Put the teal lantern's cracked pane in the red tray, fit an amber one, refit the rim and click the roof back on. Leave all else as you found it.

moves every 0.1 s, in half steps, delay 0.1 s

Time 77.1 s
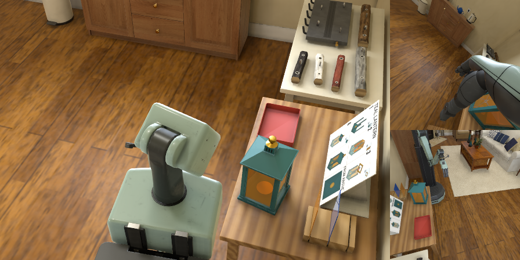C545 R468810525500600500518500598115t519487648i527625649m505626650r484626645e481815436

hold
B500500502
B501500508
B502500517
B503500525
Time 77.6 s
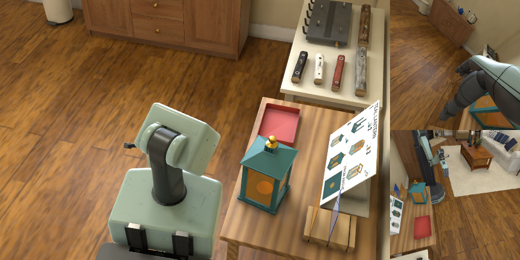C545 R464810525500600500516500599115t519487648i527625649m505626650r484626645e479815436

R498500501 B504500532
B505500539
B506500546
R498500499 B507500552
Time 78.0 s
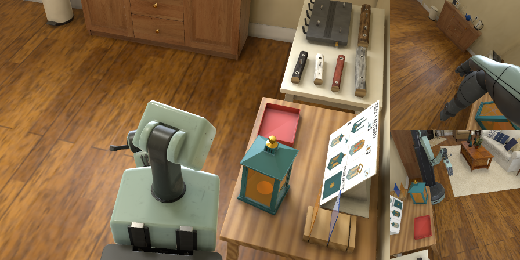C545 R450810524500600500506500600115t519487648i527625649m505626650r484626645e475814437

B507500556
B507500560
B508500563
B509501566
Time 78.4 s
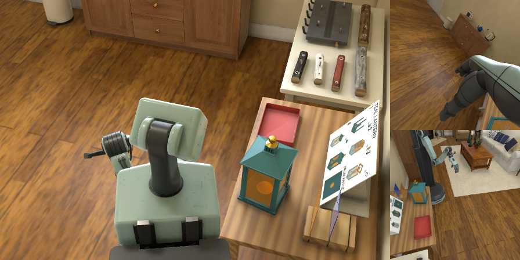C545 R425810518500600500489500599115t519487648i527625649m505626650r484626645e465814437

B508501567
B508501565
B508501564
B508501562
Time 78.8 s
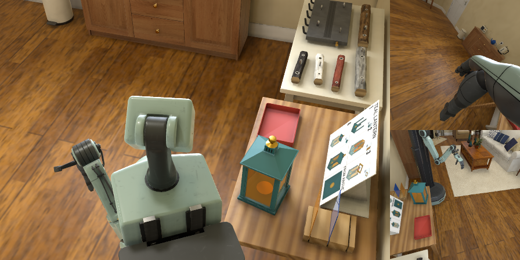C545 R398810506500600500469500595115t519487648i527625649m505626650r484626645e454814435

B508500559
B507500555
B506500551
B506500545
